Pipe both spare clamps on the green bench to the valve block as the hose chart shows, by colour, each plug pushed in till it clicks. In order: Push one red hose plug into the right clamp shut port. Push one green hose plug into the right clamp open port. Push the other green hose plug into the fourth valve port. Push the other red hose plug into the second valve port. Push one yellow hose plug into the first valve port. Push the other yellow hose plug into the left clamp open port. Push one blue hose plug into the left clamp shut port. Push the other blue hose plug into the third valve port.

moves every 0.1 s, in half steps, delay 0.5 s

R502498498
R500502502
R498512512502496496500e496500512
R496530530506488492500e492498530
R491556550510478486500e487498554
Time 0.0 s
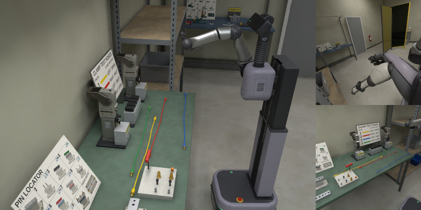C529 R562665760484549586596489524081t513490603i518589604m503590605r489590602e617628712

R485586562512464480500e481500576
R477616564508450478500e477506596
R471642550500434478500e478514612
R468662522490420482500e482522622
R472670486478410488500e486530626
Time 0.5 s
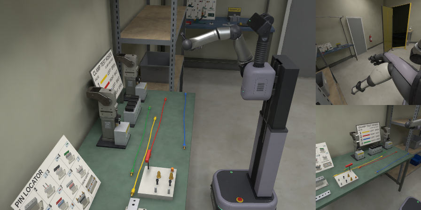C529 R562667763483548586595486527081t513490603i518589604m503590605r489590602e616628716

R479666452466408495500e492536622
R489650424458414501500e496538612
R497624410456424505500e499538596
R505592412460440505500e503534576
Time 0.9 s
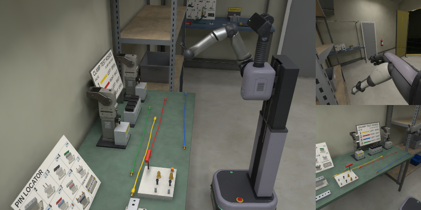C529 R557685773465548581582474551081t513490603i518589604m503590605r489590602e613630732

R507558430470458504500e505524552
R505530456480476502500
hold
hold
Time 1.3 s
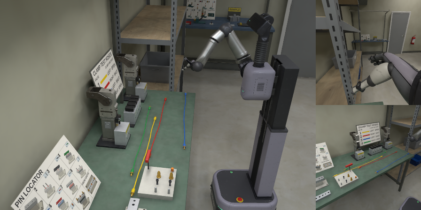C529 R553712766436560547548484586081t513490603i518589604m503590605r489590602e611635750

hold
hold
hold
hold
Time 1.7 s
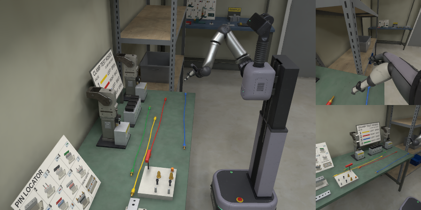C529 R553721755426564521527499596081t513490603i518589604m503590605r489590602e612638756

hold
R502498496
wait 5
Ri501500500r500487501
Ri502500500m501500500r500463494
Rm502500500r502447471
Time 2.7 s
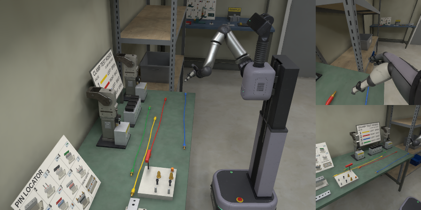C529 R553722754426565520527500596081t513490603i518589604m503590605r489590602e612638756

Rr502458455
Rr502479460
hold
Rr500500493
hold
B506501501
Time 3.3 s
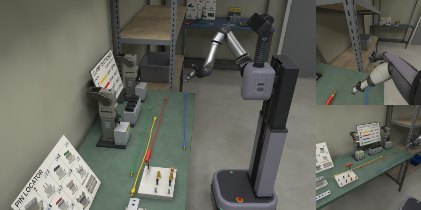C529 R553722754426565520526500596081t513490603i520589604m505590605r491537578e612638756

B518502503
B533503505
B546504507
B555505509
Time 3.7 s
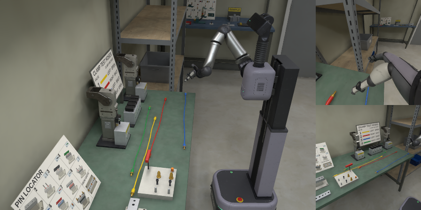C529 R553722754426565520526500596081t513489603i520589604m505590605r491534556e612638756

B559506510
B558506509
B554505508
B546504507
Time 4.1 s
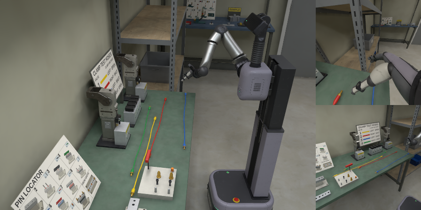C529 R541721752426564519525501597081t513489603i520589604m505590605r491534556e598638755

B534503506
B519502504
hold
hold
